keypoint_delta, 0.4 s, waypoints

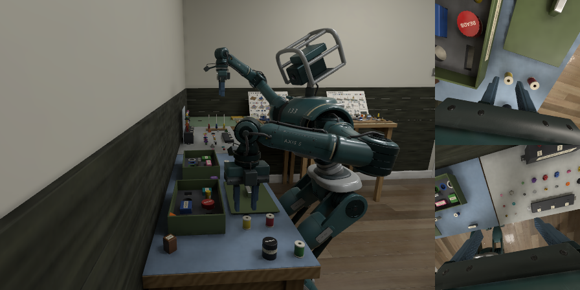R 23 81 1411, 0 100 0, -7 0 100, 110. L 75 334 614, 0 100 0, 99 0 15, 36. Base. Camera 400, 0 26 97, 100 0 0

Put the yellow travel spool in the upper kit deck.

R500500500 L503507496502500498502500498 B500500500
